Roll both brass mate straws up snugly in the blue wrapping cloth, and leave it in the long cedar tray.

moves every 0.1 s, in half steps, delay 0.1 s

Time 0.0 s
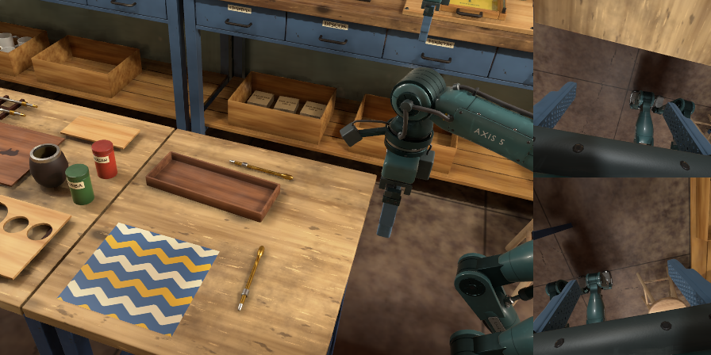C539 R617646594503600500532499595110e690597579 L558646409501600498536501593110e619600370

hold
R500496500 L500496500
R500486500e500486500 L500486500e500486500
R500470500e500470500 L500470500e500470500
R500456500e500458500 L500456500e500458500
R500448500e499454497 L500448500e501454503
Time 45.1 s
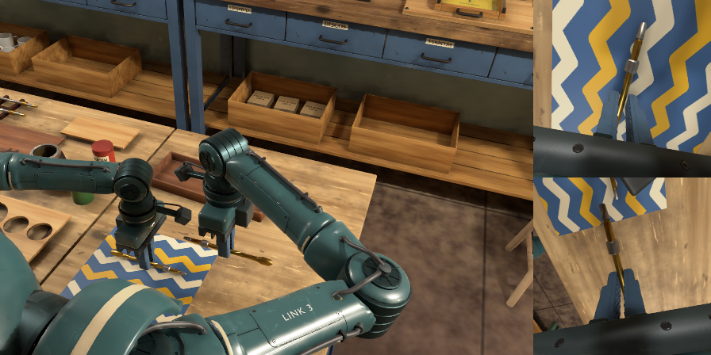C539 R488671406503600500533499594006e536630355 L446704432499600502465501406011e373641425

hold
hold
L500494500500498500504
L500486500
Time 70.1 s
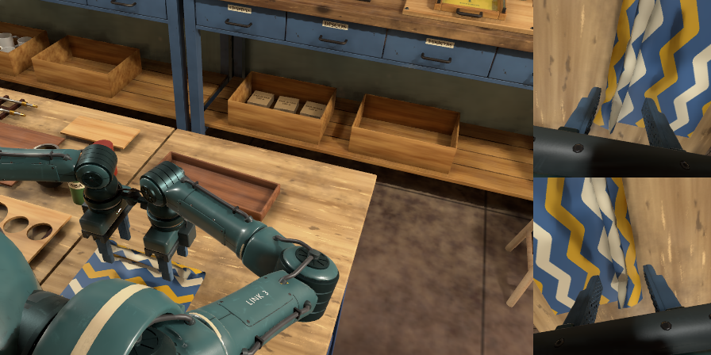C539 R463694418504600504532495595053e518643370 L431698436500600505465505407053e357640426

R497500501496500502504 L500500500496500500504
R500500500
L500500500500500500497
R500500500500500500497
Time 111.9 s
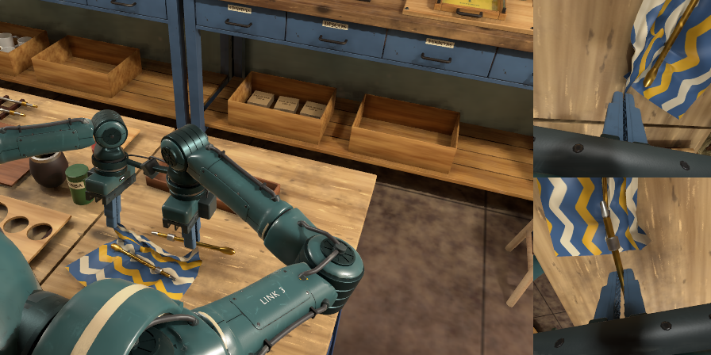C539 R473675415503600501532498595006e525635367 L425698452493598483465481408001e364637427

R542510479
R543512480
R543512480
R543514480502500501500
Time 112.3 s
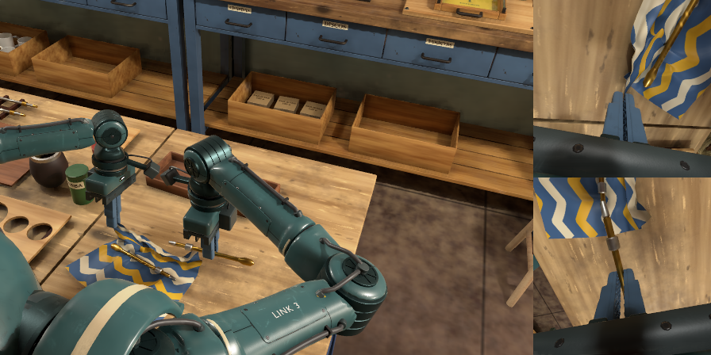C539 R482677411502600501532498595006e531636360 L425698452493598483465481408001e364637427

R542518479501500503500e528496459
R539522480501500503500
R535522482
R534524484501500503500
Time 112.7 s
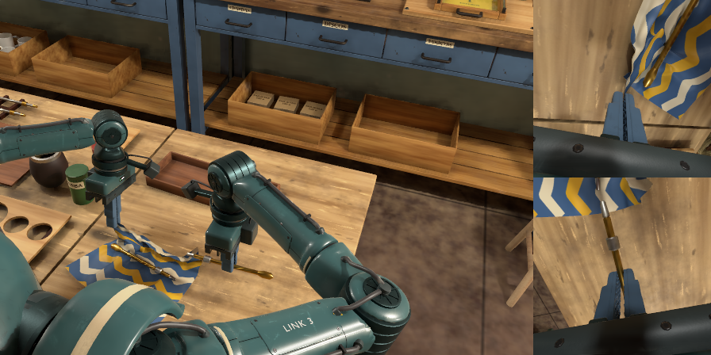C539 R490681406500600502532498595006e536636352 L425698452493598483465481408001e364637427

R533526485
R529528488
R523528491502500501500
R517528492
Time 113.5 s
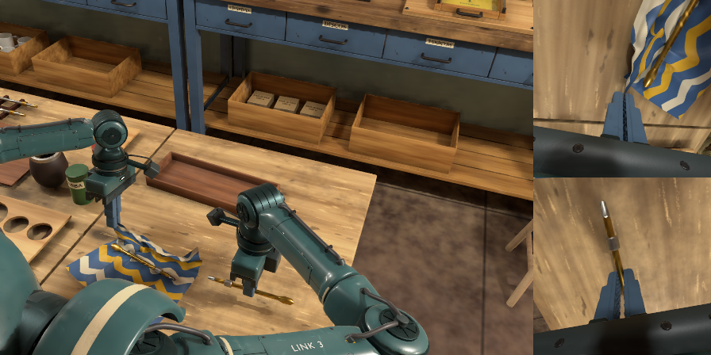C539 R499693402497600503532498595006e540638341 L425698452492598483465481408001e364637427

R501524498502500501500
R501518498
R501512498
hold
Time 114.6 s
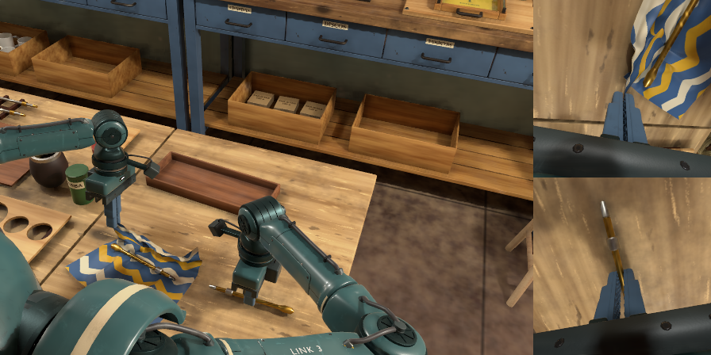C539 R500699402497600503532498595006e540641340 L425698452492598483465481408001e364637427

R500506500
R500506500499500502500
R500506500
hold
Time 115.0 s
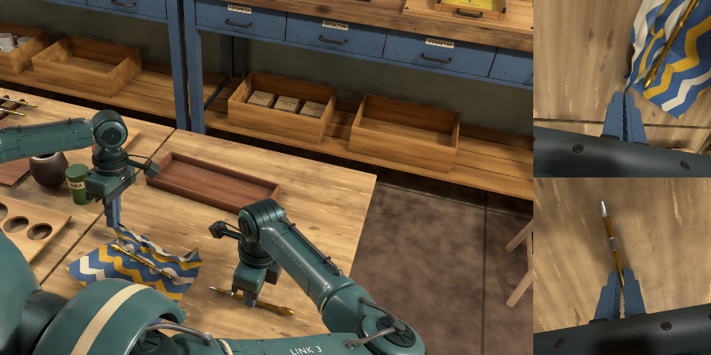C539 R500700402497600503532498595006e540641340 L425698452492598483465481408001e364637427

R500500500
hold
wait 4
R500500500500500500506
hold
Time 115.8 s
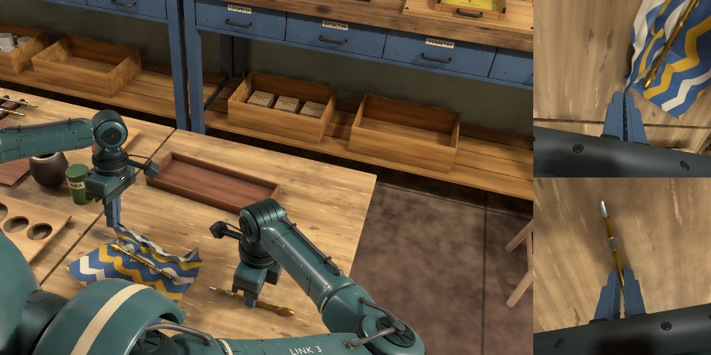C539 R500700402496600503532498595007e540641340 L425698452492598483465481408001e364637427

hold
hold
hold
hold
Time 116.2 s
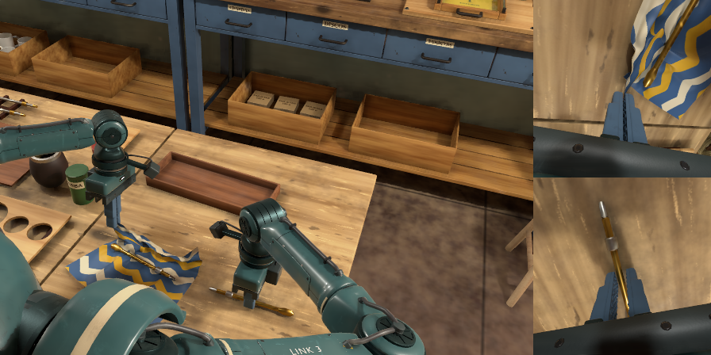C539 R500700402496600503532498595012e540641340 L425698452492598483465481408001e364637427

R500500500500500500503
hold
R500496500
R500484500
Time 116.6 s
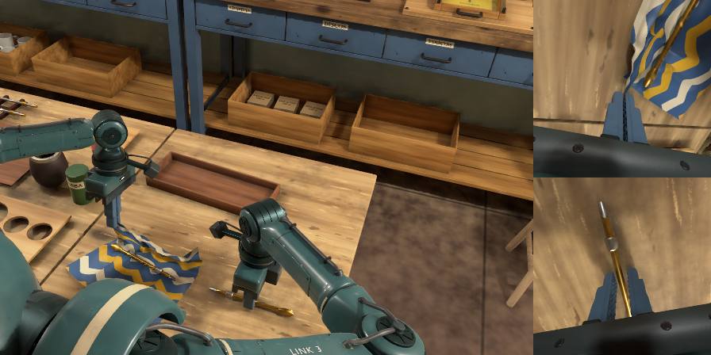C539 R500700402496600503532498595015e540641340 L425698452492598483465481408001e364637427

R500476500500500500504
R501472498
R499472502
R495474508
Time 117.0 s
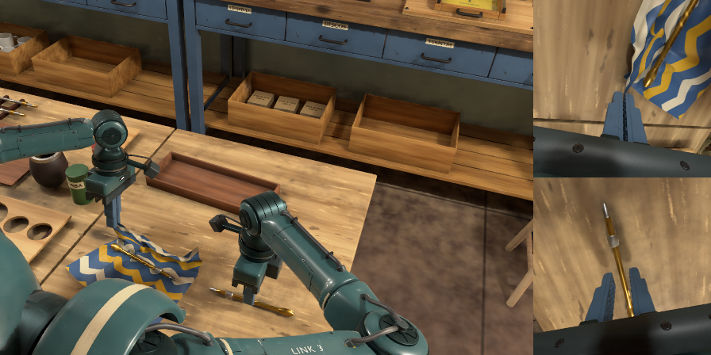C539 R500695402496600503532498595019e540640340 L425698452492598483465481408001e364637427

R486478515499500497504
R481476519
R475476524
R471476531498500499500
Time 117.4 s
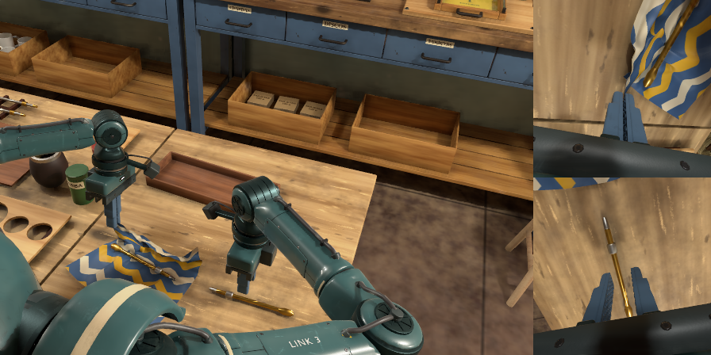C539 R497690405498600503532498595023e539639344 L425698452492598483465481408001e364637427

R464478539499500497505
R459482543499500497500
R456486543499500497503
R453490544499500497500
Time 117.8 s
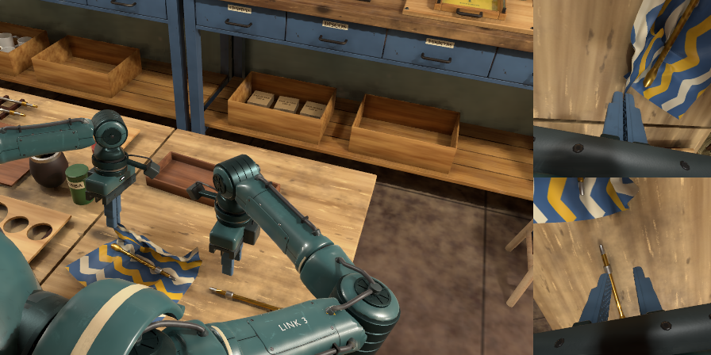C539 R489686413499600502532498595032e534638354 L425698452492598483465481408001e364637427

R454494542499500497500
R457500539
R461504535499500497505
R466504528
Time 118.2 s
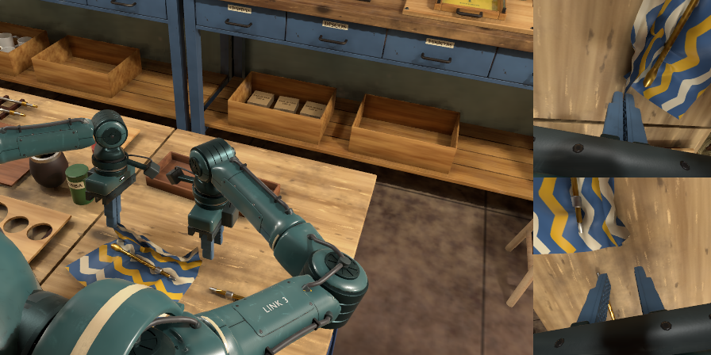C539 R480685421501600501532499595036e526639364 L425698452492598483465481408001e364637427

R472504522499500497500
R479508518
R486510515501500498503
R492510509
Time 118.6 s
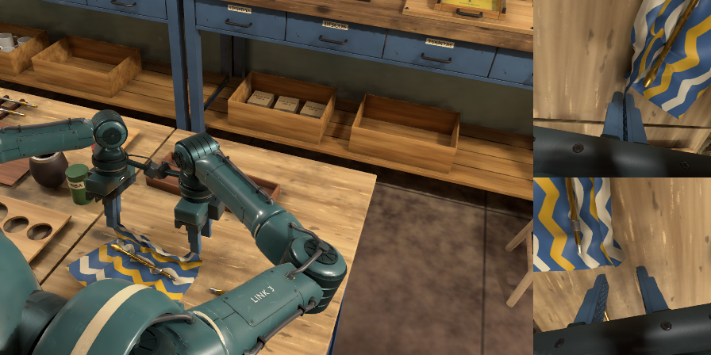C539 R474686426502600501532499595040e520639370 L425698452492598483465481408001e364637427

R498508503
hold
R500502500
hold
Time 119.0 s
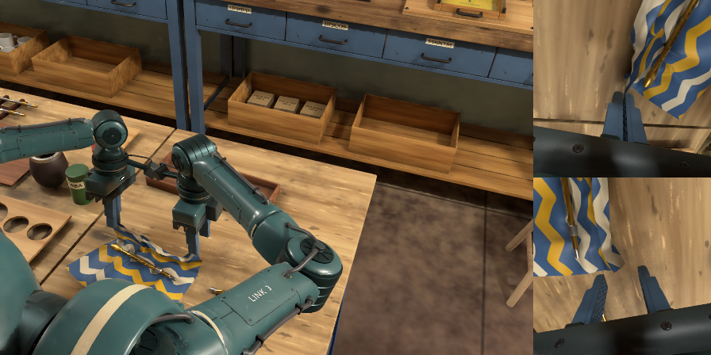C539 R474687427503600501532498595039e518639371 L425698452492598483465481408001e364637427

hold
R497506501498500499503
R496514502498500499495
R496518502
R496518502500500500494
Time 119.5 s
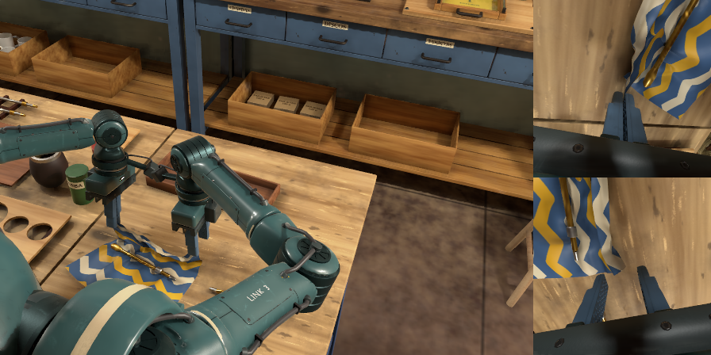C539 R473689427503600500532499595035e518640372 L425698452492598483465481408001e364637427

R494518501
R494520501
R497518501
R500516500
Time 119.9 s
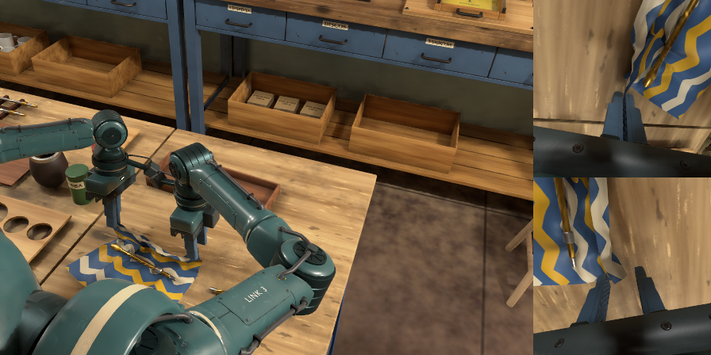C539 R472693427503600500532499595032e516642372 L425698452492598483465481408001e364637427

R502512501
R502512501
R500512500
R501512498
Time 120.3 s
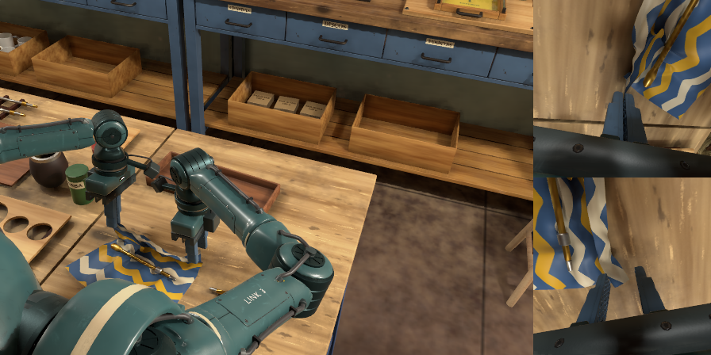C539 R472696428503600500532499595032e516643371 L425698452492598483465481408001e364637427

hold
hold
R500500500502500501493
hold
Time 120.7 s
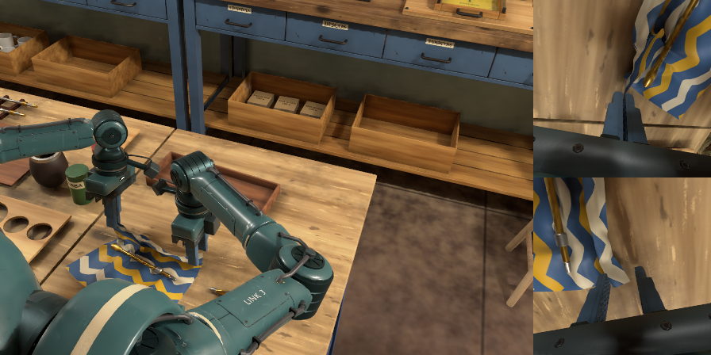C539 R473697427503600500532499595032e516644371 L425698452492598483465481408001e364637427

hold
hold
R500500500500500500494
hold
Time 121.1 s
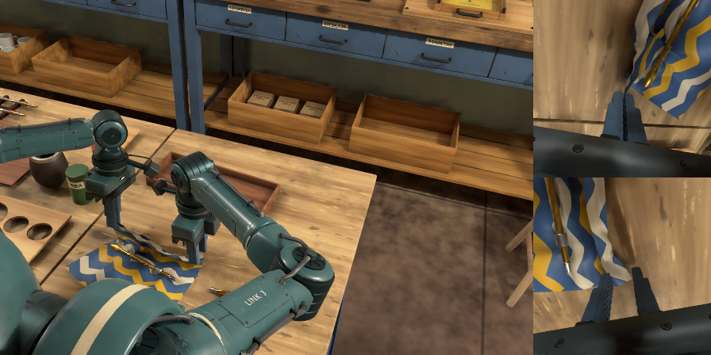C539 R473697427503600501532498595021e516644371 L425698452492598483465481408001e364637427

hold
hold
R500500500500500500494
hold
hold
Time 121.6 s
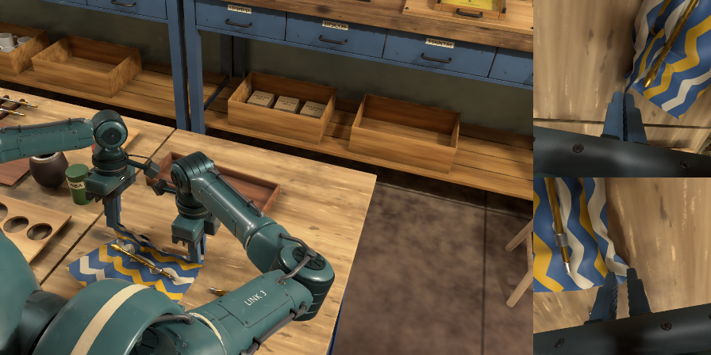C539 R473697427503600501532498595013e516644371 L425698452492598483465481408001e364637427

hold
R500500500500500500496
hold
R500500500500500500491
hold
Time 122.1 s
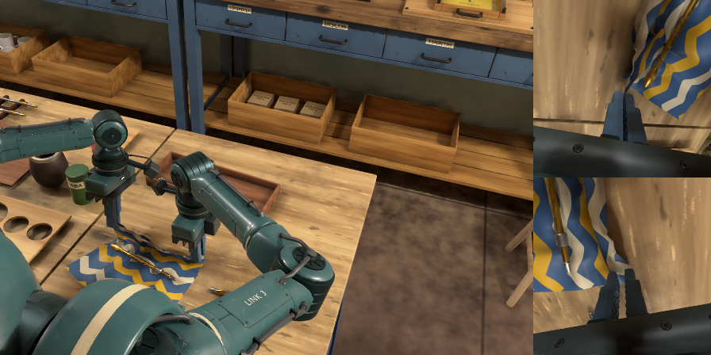C539 R473697427503600501532498595009e516644371 L425698452492598483465481408001e364637427

hold
hold
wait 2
R500494500500500500514
R500490500500500500508e502488504
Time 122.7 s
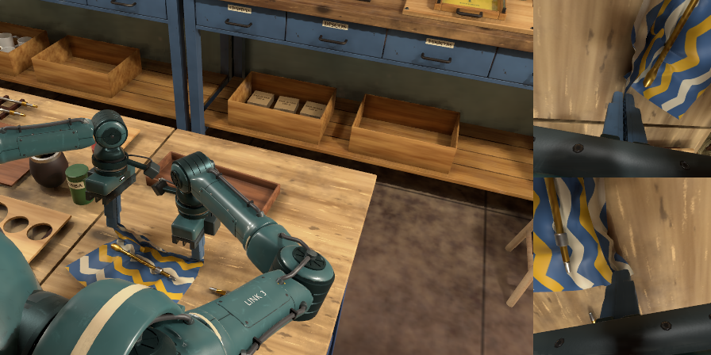C539 R473697427503600501532498595000e516644371 L425698452492598483465481408001e364637427

R500486500
R500486500500500500509
R500486500
R501488498500500500514
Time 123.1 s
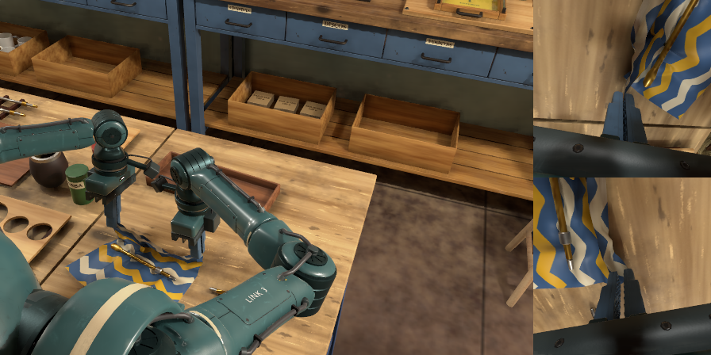C539 R472695427503600501532498595011e517642371 L425698452492598483465481408001e364637427

R501492498
R499492497498500499511
R499492497
R499492497500500500510
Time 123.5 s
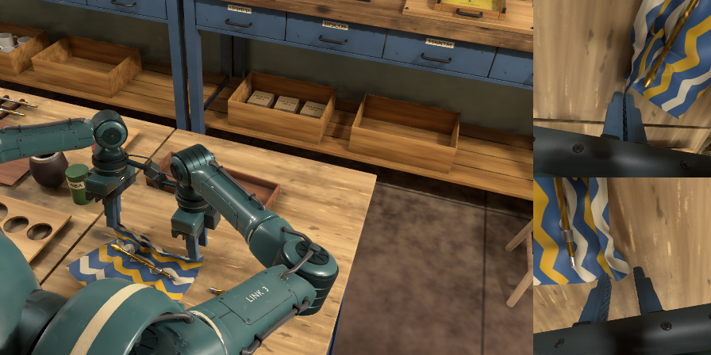C539 R473693427503600501532498595034e517641371 L425698452492598483465481408001e364637427

R502492497
R501492498
R500494500
hold
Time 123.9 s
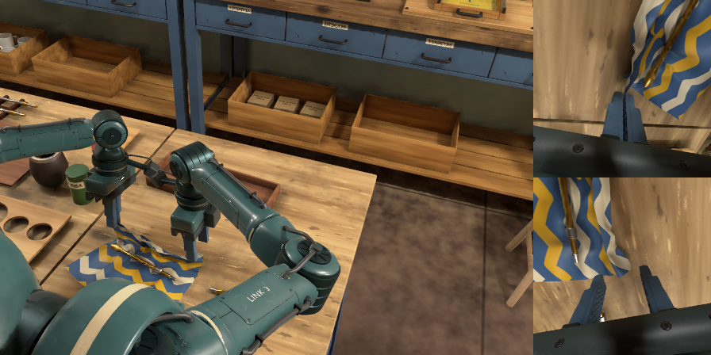C539 R473691426503600501532498595044e518640371 L425698452492598483465481408001e364637427

hold
hold
R500508500
R498518499500500500505
R497522498
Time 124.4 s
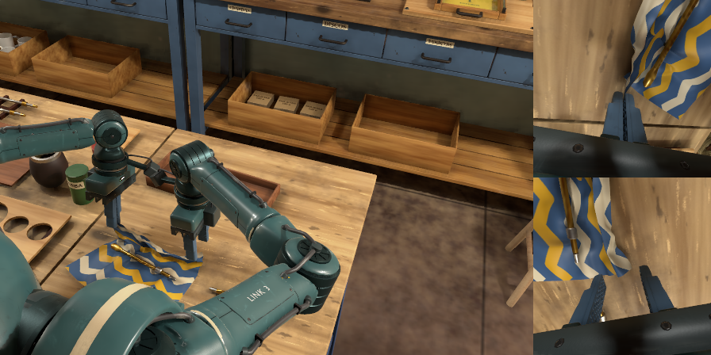C539 R473691427503600501532498595044e518640371 L425698452492598483465481408001e364637427

R497522498
R498522499500500500497
R501520498
R500514500
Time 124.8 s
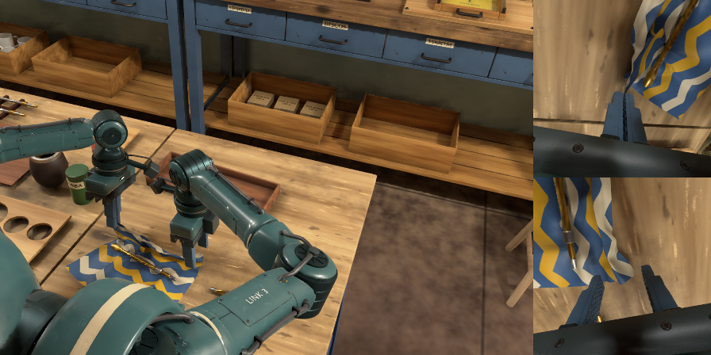C539 R472696426503600501532498595045e517643371 L425698452492598483465481408001e364637427

R500510500
R500510500
R501510498
R500510500
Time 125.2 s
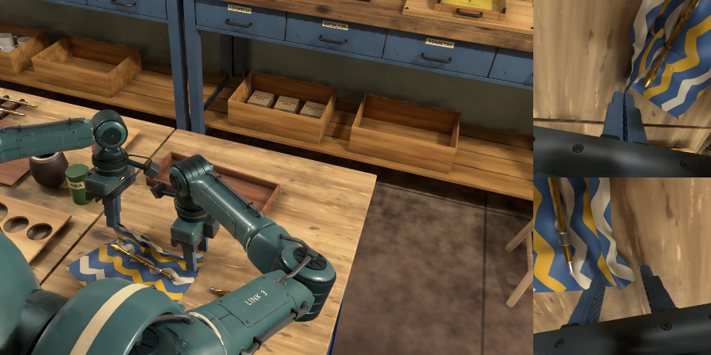C539 R472698426503600501532498595046e517644370 L425698452492598483465481408001e364637427

R500508500
R500506500
R500502500
R500500500
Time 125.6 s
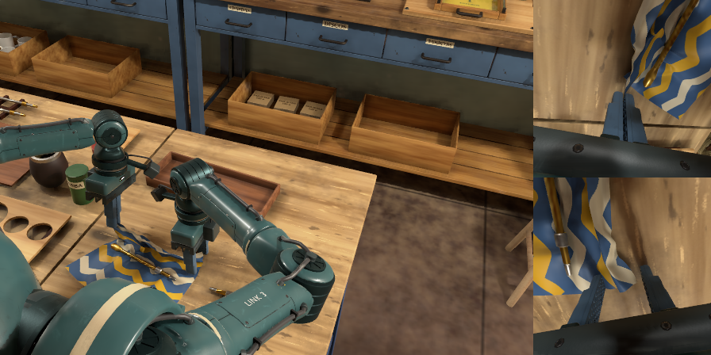C539 R472700426503600501532498595046e516644370 L425698452492598483465481408001e364637427

hold
R500500500500500500496
hold
R500500500500500500496
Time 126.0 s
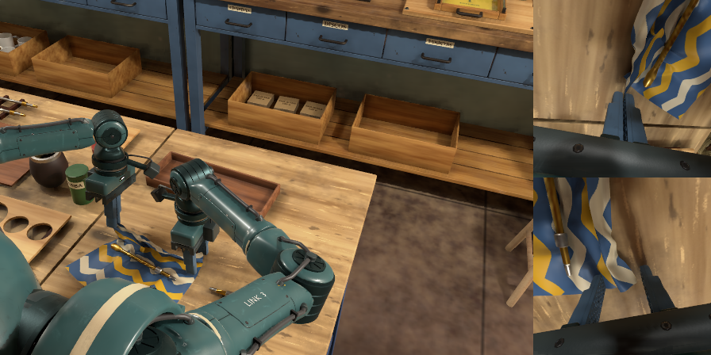C539 R472700426503600501532498595042e516644370 L425698452492598483465481408001e364637427

hold
R500500500500500500496
hold
R500500500500500500496
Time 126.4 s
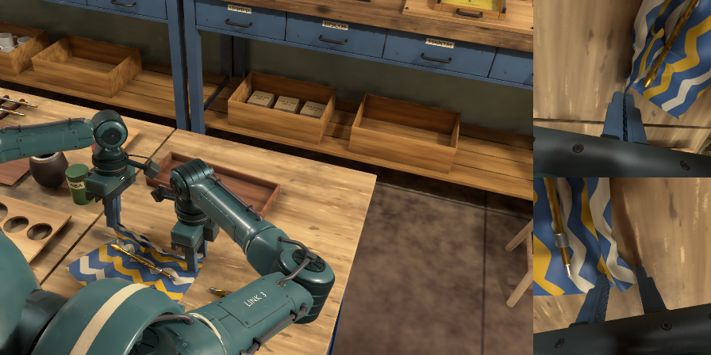C539 R472700426503600501532498595034e516644370 L425698452492598483465481408001e364637427

hold
R500500500500500500497
hold
hold
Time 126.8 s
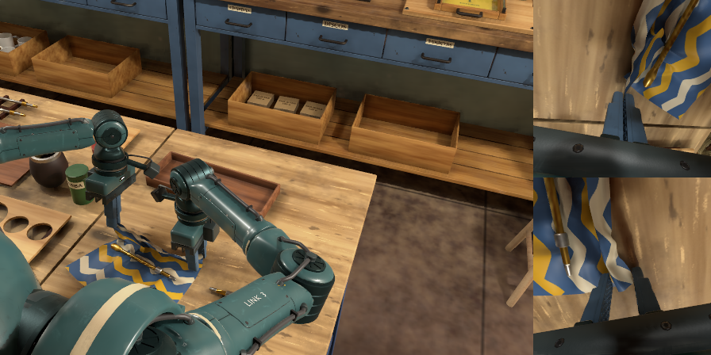C539 R472700426503600501532498595027e516644370 L425698452492598483465481408001e364637427

hold
R500500500500500500496
hold
R500500500500500500497
hold
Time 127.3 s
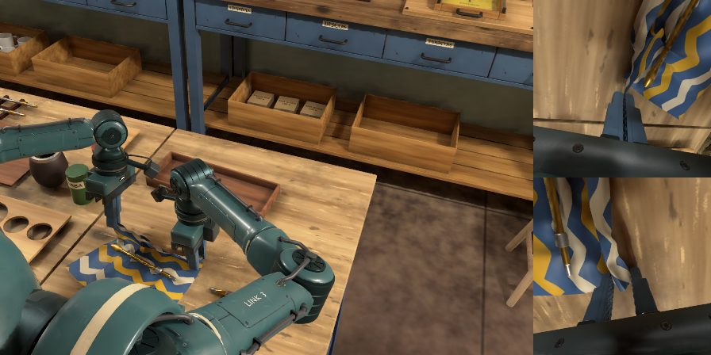C539 R472700426503600501532498595023e516644370 L425698452492598483465481408001e364637427

R500500500500500500497
hold
hold
hold
R500500500500500500496
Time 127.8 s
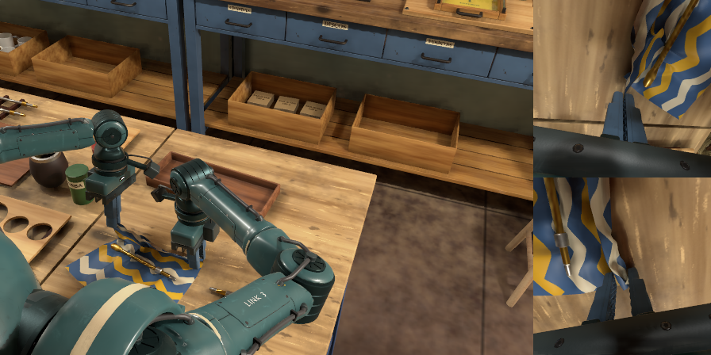C539 R472700426503600501532498595017e516644370 L425698452492598483465481408001e364637427

hold
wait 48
R500500500500500500497
hold
R500500500500500500497
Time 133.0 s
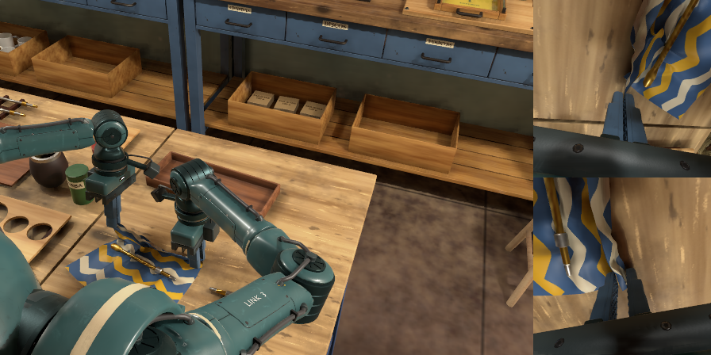C539 R472700426503600501532498595011e516644370 L425698452492598483465481408001e364637427

hold
hold
hold
R500500500500500500497
hold
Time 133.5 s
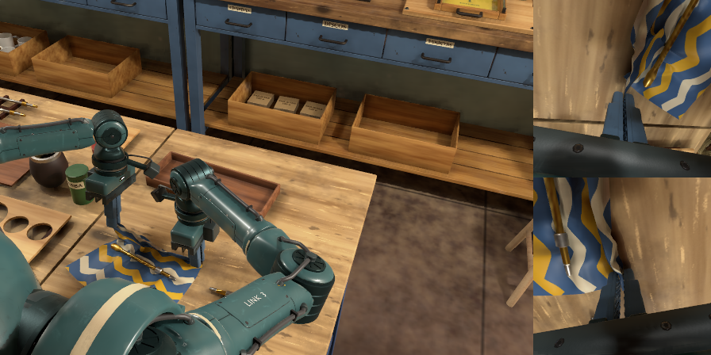C539 R472700426503600501532498595007e516644370 L425698452492598483465481408001e364637427

hold
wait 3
R502500501 L501500503
R503498502 L501502506
R504498505 L504504509
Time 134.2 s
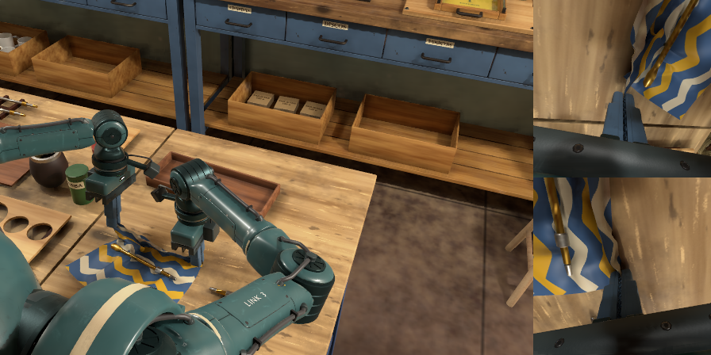C539 R472700426503600501532498595002e516644370 L425698452492598483465481408001e364637427

R504500505 L505504510
R502500504 L505502510
R502500504 L504502509
R504500505 L504504509
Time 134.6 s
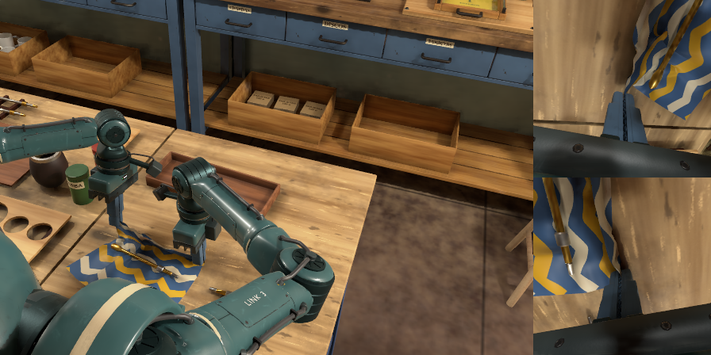C539 R473700427503600501532498595002e516644370 L426699454492598482465481408001e366637427

L504504509
R503500502 L506504509
R503498502 L505502510
R505498503 L504502509
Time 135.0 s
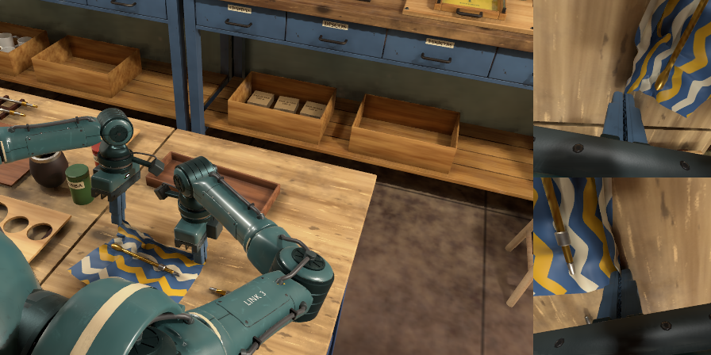C539 R474700428503600501532498595002e516644371 L427699456492598482465481408001e368637427

R505500503 L504502509
R503500502 L506504509
R503500502 L505504510
R505500503 L504502509
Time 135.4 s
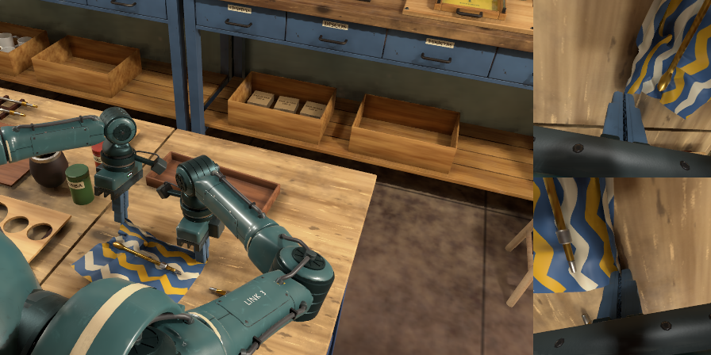C539 R475700428503600501532498595002e516644371 L428700458492598482465481408001e371637427

R505500503 L504502509
R502498504 L506502509
R502498504 L505502510
R502498504 L504502509
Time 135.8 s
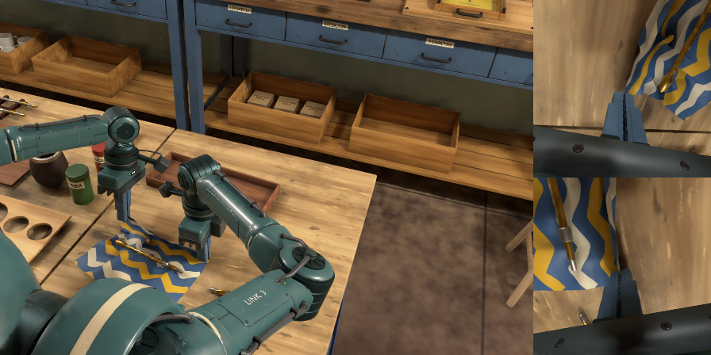C539 R475700429503600501532498595002e516644371 L429701460492598482465481408001e373637427

R505500503 L504502509
R505500503 L505504508
R505500503 L506504509
R504500505 L504502509
